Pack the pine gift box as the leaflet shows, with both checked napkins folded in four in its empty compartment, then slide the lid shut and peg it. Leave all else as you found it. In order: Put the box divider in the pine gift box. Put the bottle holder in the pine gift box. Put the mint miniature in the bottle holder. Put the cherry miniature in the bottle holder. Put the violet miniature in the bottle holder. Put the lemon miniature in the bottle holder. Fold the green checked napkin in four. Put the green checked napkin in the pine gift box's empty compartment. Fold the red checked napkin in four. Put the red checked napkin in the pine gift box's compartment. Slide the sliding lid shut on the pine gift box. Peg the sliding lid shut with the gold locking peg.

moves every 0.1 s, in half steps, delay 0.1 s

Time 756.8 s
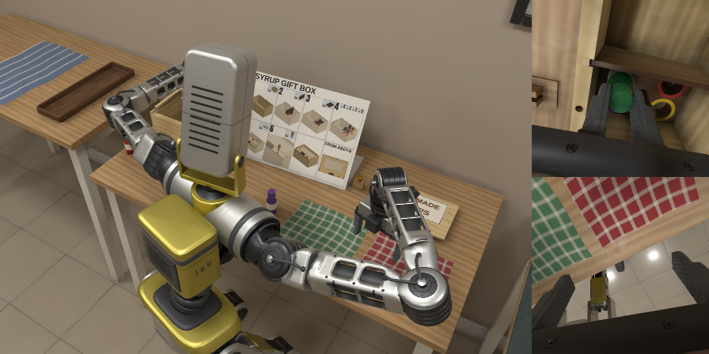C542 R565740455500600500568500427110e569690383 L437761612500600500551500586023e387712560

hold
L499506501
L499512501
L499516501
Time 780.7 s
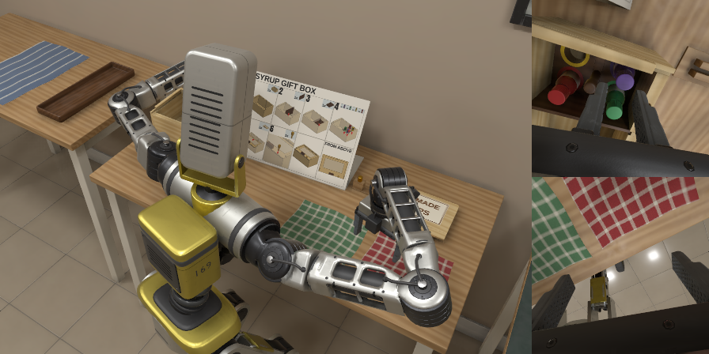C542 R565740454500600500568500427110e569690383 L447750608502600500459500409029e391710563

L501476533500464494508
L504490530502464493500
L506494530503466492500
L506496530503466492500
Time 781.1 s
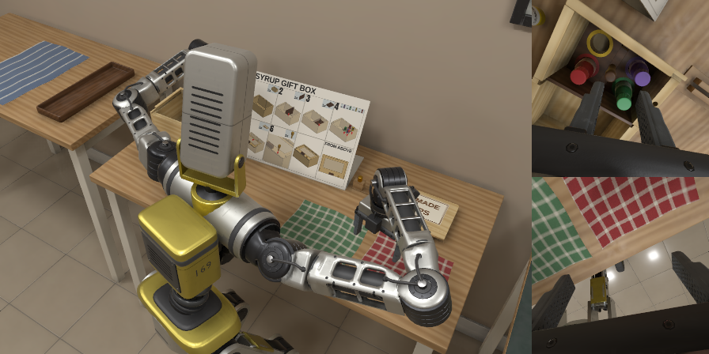C542 R565740455500600500568500427110e569690383 L448745615507600501485502401037e395710565

L508498531503464492503
L506500530503464492500
L506498530503466492500
L509498530503466492500
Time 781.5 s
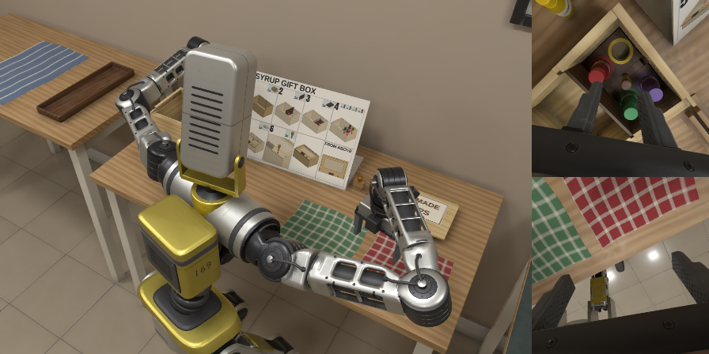C542 R565740455500600500568500427110e569690383 L449745621513599505512504401040e396710566

L511496531503464492504
L509498530502464493500
L511498531503466492500
L513498531503466492500
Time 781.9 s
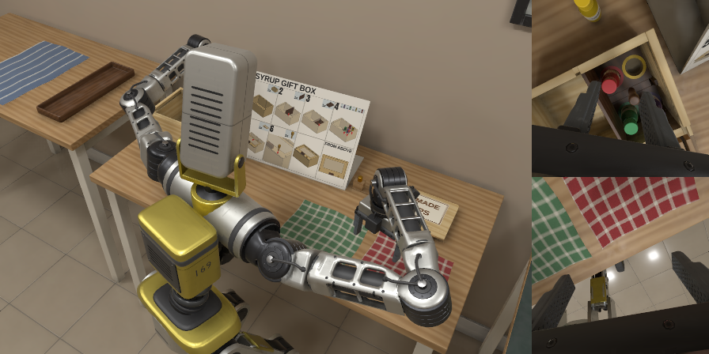C542 R565740455500600500568500427110e569690383 L451744628516598511538504408044e399711567

L513498531503464492503e515496507
L516498531503464492500
L516500531504464493500
L519500532504466493500
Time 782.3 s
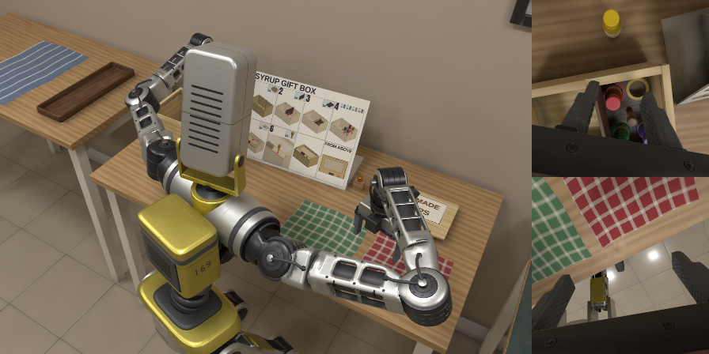C542 R565740455500600500568500427110e569690383 L454744635519597518562503421047e403710569

L521498533503466492500
L521502533503466492500
L523508536506464494506
L527522537507464496500
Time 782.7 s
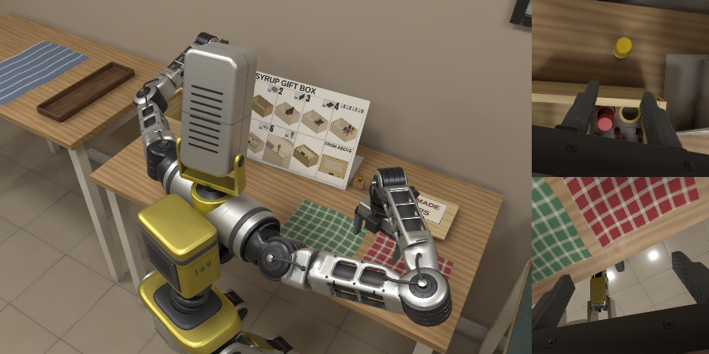C542 R565740455500600500568500427110e569690383 L459744642518595525580500440047e409711571

L530534537507466496496
L528542535507468496500
L525538532506472497500e532504505
L515522519504484499507
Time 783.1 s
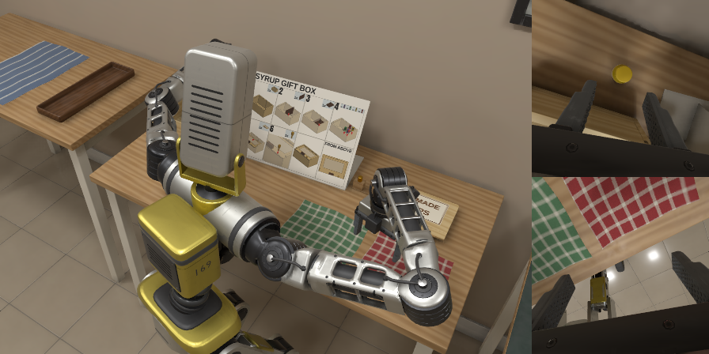C542 R565740455500600500568500427110e569690383 L465752650514593533593500462053e417713573

hold
L500500500
hold
hold
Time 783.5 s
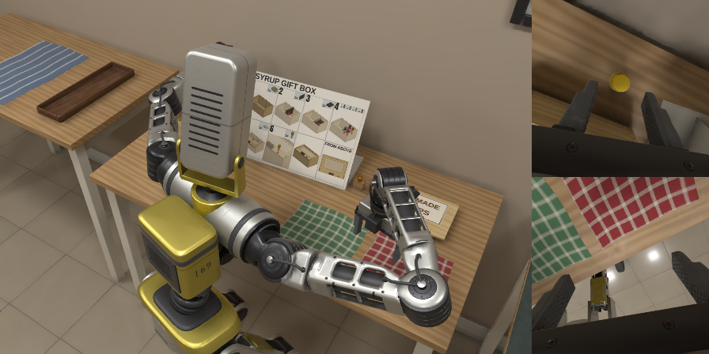C542 R565740455500600500568500427110e569691383 L466753652512593535594500467050e419713573

hold
L504516504500500500496
L505532509500500500492
L507542510
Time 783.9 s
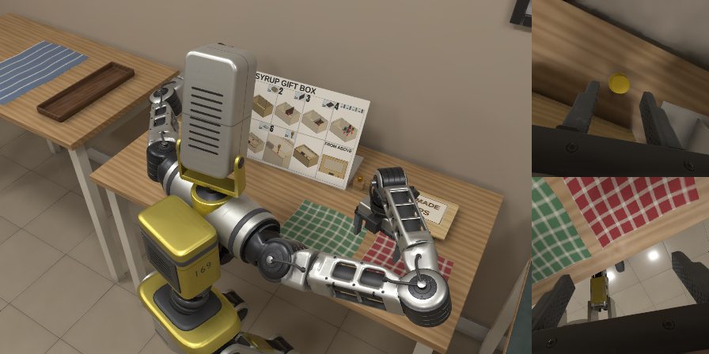C542 R565740455500600500568500427110e569691383 L467756652512593535594500467042e420714573

L505540509500500500497
L503534506
L500526503500500500497
L501522504
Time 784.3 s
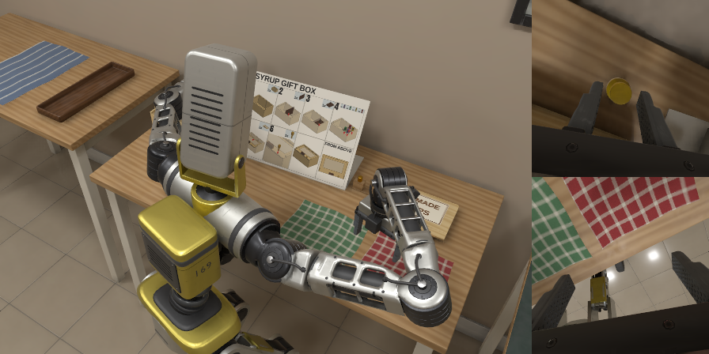C542 R565740455500600500568500427110e569691383 L468764654512593535594500467036e422717574

L501520504
L501512501
L500504500
hold
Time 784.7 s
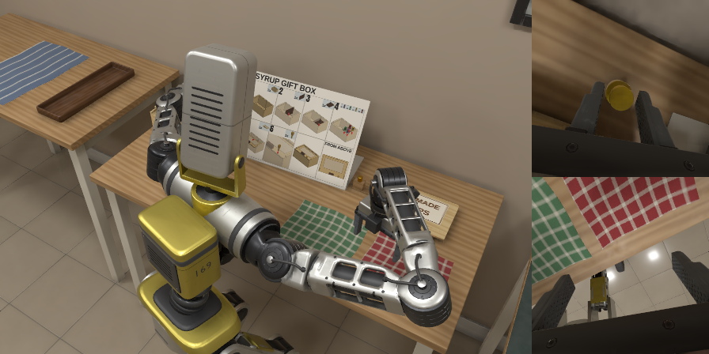C542 R565740455500600500568500427110e569691383 L468767655512593535594500466036e424718573

L499500501500500500464
L500500500
hold
hold
hold
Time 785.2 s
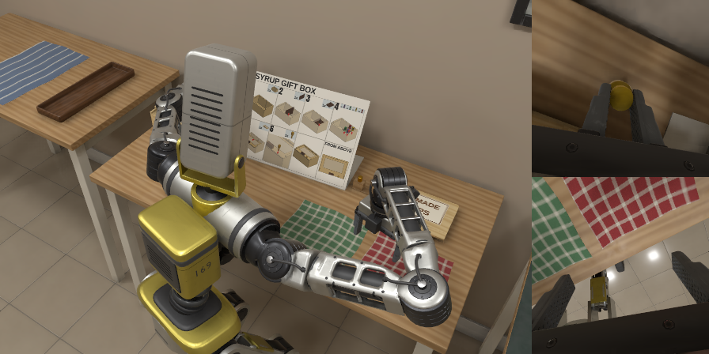C542 R565740455500600500568500427110e569691383 L468767655512593535594500466023e423718573

hold
L499462499
L497424497500504500500
L497406497500508500500
L496408496500510500500
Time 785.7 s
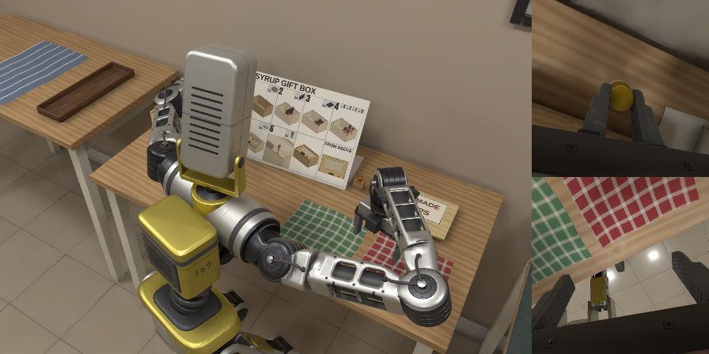C542 R565740455500600500568500427110e569691383 L467757654513593535593500464023e423715574

L495408491500512500500
L490412487500514500500
L489438483500522500500
L491466481500530500500
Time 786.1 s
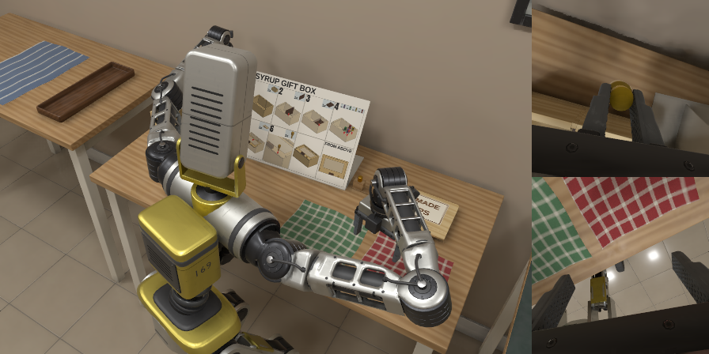C542 R565740455500600500568500427110e569691383 L466738652517593534589500455023e422708574

L492486483500536500500
L495494483500536500500
L495498480500536500500e477496497
L495498477500536500500
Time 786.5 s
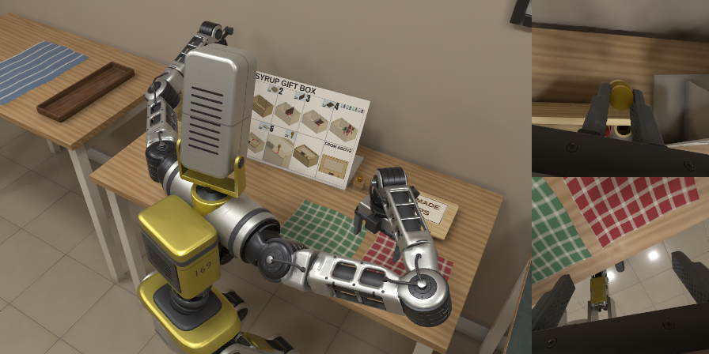C542 R565740455500600500568500427110e569691383 L464735648525593528574500433023e418708573

L495498477500536500500
L498498477500536500500
L498498477500536500500
L496498476500536500500
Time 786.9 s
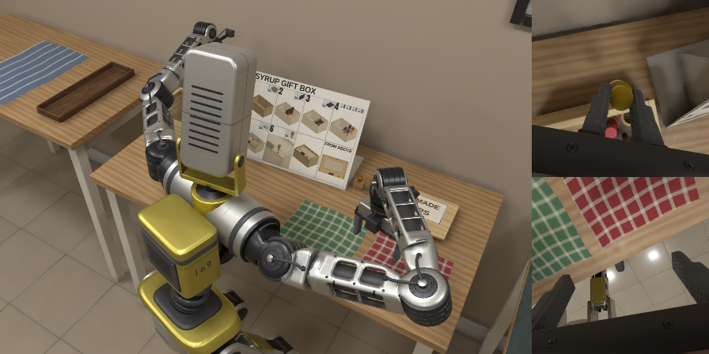C542 R565740455500600500568500427110e569690383 L464734643532593521553501415023e413708572

L493498476499536499500
L493500476499536499500
L493500476499536501500
L493500476499536501500
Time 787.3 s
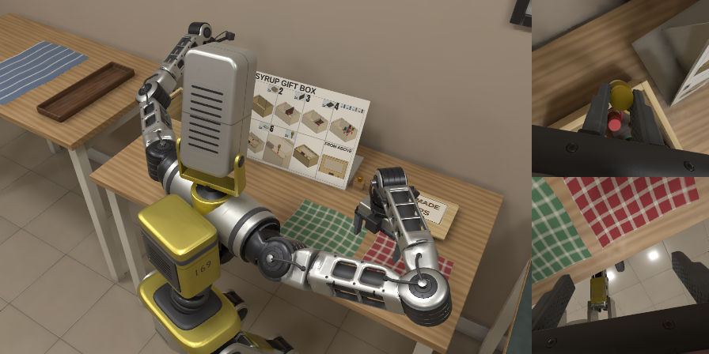C542 R565740455500600500568500427110e569690383 L462734638536593511528500404023e411708572

L495498474500536500500
L495500474500536500500
L494500473500536500500
L494502473500536500500
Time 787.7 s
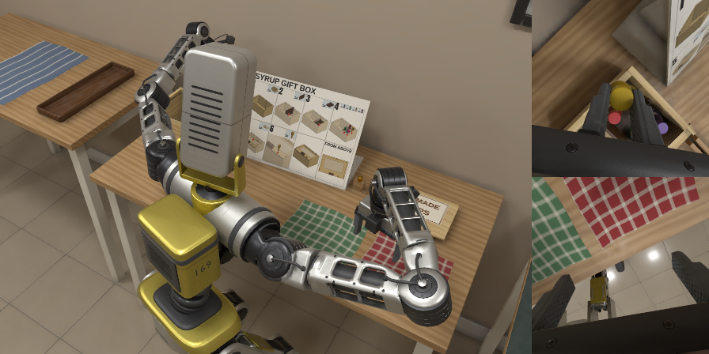C542 R565740455500600500568500427110e569690383 L461734632538593500501500400023e410708572

L494502473500536500500
L492502474500536500500
L493504476500536500500
L496508479500536500500
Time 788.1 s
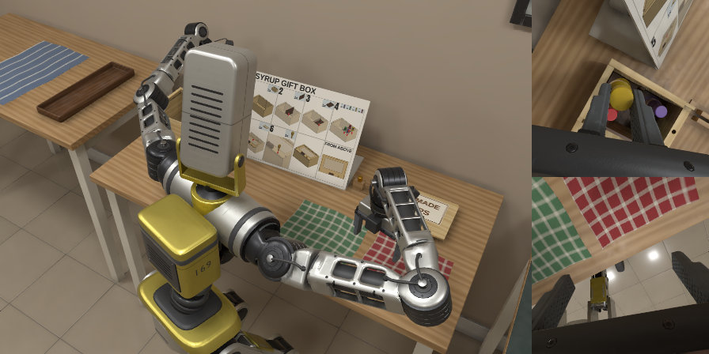C542 R565740455500600500568500427110e569690383 L459735626536593490474500404023e409709571

L496510484500536500500
L496516490500532500500
L499542496499520501500
L501566499e489516497
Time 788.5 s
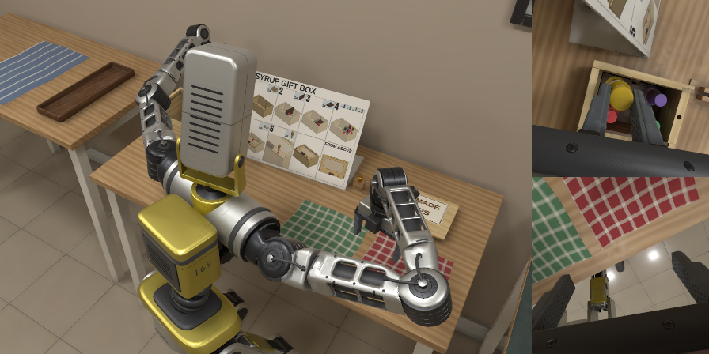C542 R565740455500600500568500427110e569690383 L459738623533593482451500413023e411709572

L501568499500500500500
L499554499
L499544499
L499536501
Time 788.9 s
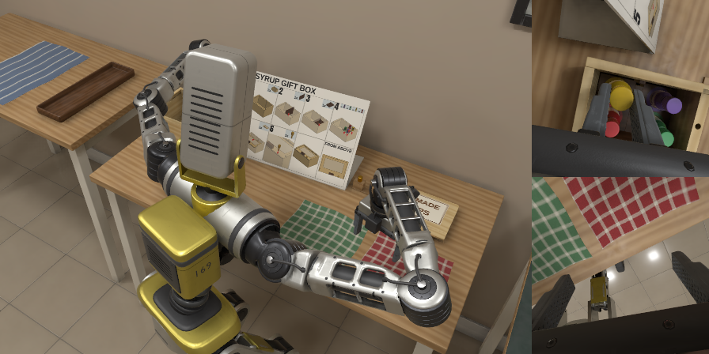C542 R565740455500600500568500427110e569691383 L459752623532593481449500414023e408713571

L499520501
L500506500
hold
hold
L497504500
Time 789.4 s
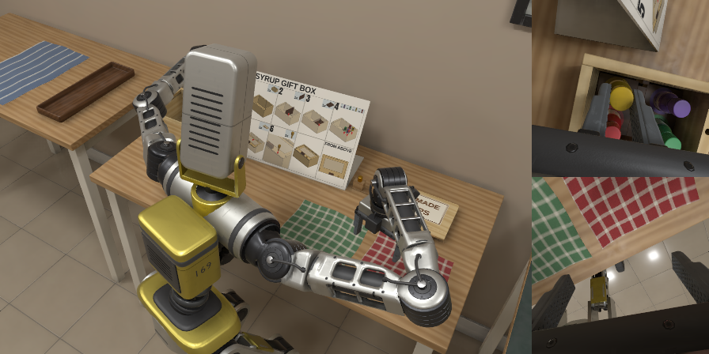C542 R565740455500600500568500427110e569691383 L459756623532593481450500414023e407715570

L496506501
hold
hold
hold
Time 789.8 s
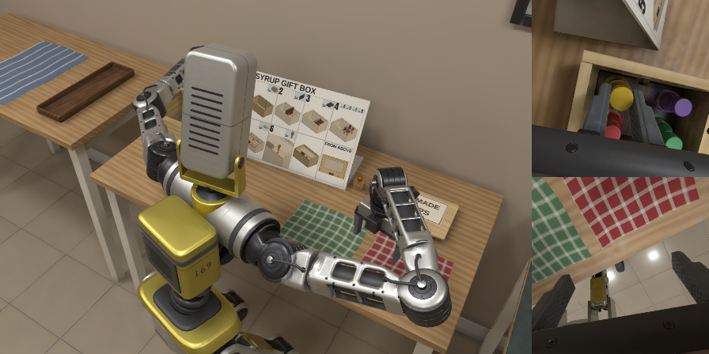C542 R565740455500600500568500427110e569691383 L458756623532593481450500414023e407715570

L500504500
L500508500
L500510500
L499510499
L497510500
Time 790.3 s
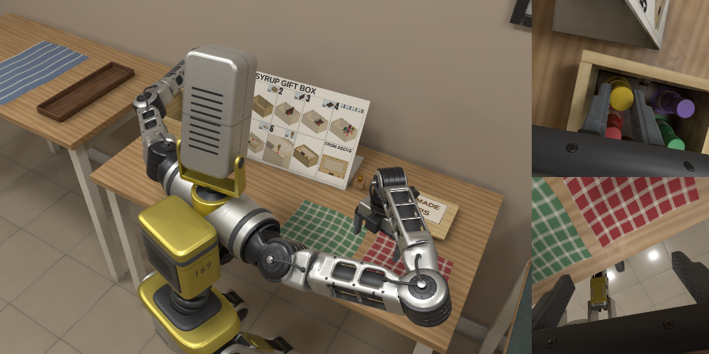C542 R565740455500600500568500427110e569691383 L458758623532593481450500414023e407716570

L499508501
L501506501
hold
hold
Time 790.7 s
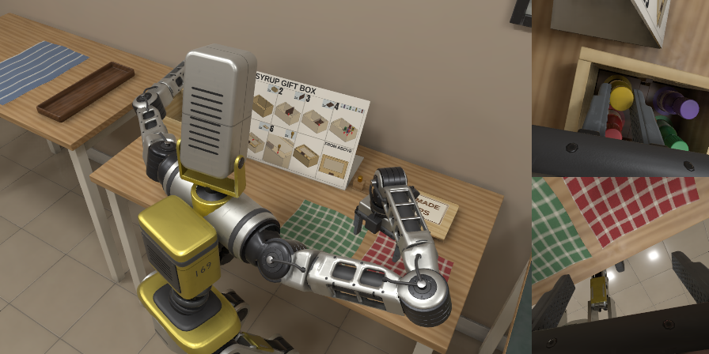C542 R565740455500600500568500427110e569691383 L458760623532593481450500414023e407716570

hold
L500506500
L500514500
L500516500
L500516500
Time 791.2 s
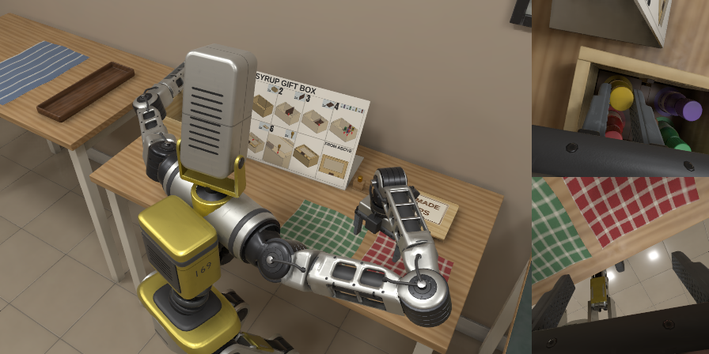C542 R565740455500600500568500427110e569691383 L458762623532593481450500414023e407717570

L499516499
L500514500
L500506500
hold
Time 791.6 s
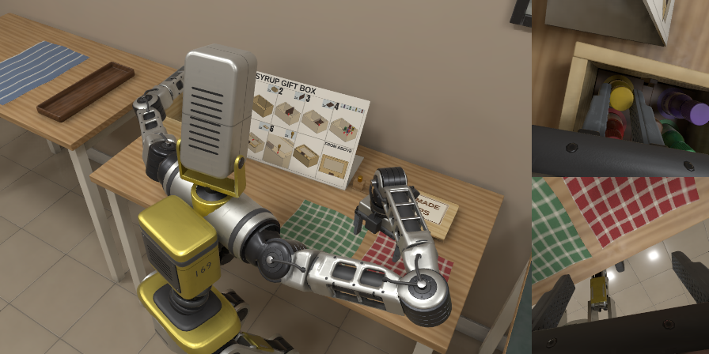C542 R565740455500600500568500427110e569691383 L458765623532593481450500414023e407718570

hold
L500502500500500500514
L500502500500500500507
hold
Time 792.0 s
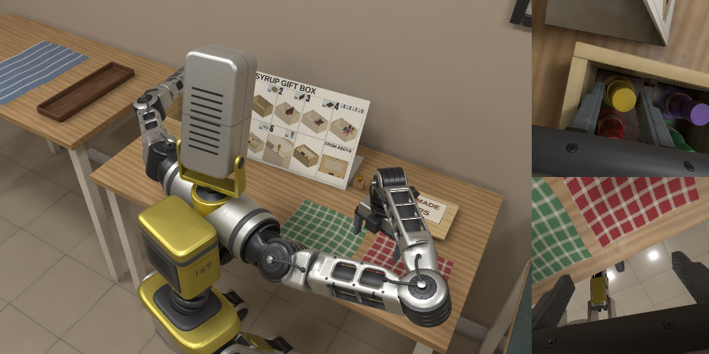C542 R565740455500600500568500427110e569691383 L458765623532593481450500414029e407718570

hold
hold
L497460500501500501500
R500500503500502500494 L494420494503500506509
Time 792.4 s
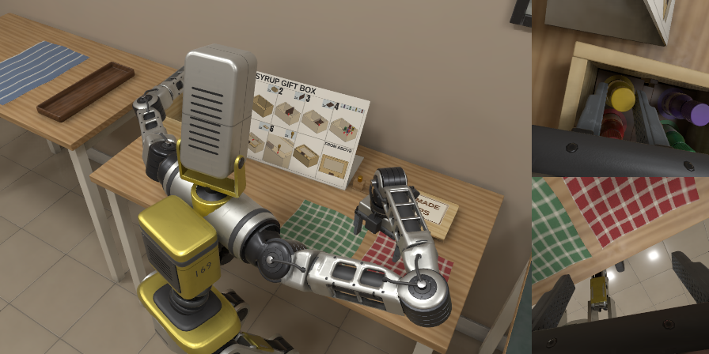C542 R565740455500600500568500427110e569691383 L458764623532593481450500414030e407718570

R503500511500512500500 L491408479507500510500
R507500521500522500495 L487422460510500516503
R508500528500526500500 L491450436511502520500
R506500530500528500494 L502474418511504520500
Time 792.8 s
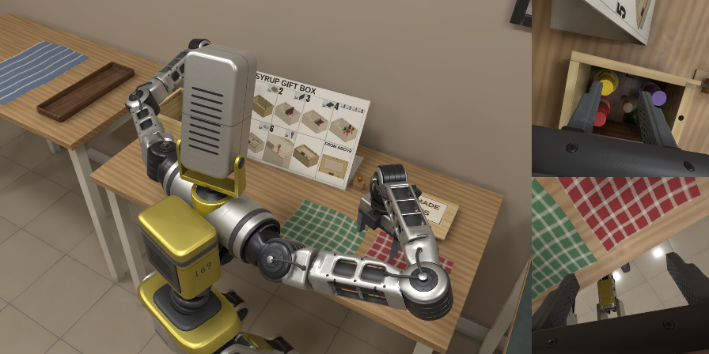C542 R566740458500600500560500420099e570689385 L456746617524596487450501414040e403713569

R506502530500528500500 L516490410510502516500
R505504531501528499495 L526496409507502513500e479490490
R505504534501526499500 L536496410505502514500
R505506534500526500494 L541496413505502511500
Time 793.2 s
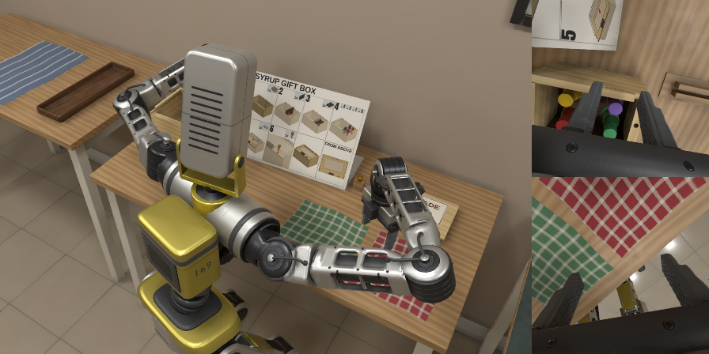C542 R567740465501600500541500409088e572685392 L460744598511599494448501415040e395711565

R503508535501528501500 L548498418505504511500
R503508535501528501494 L553500422505504511500
R503506535500526500500e502482537 L562502426504502510500
R502506537501526499495 L569502428503502506500e569502526
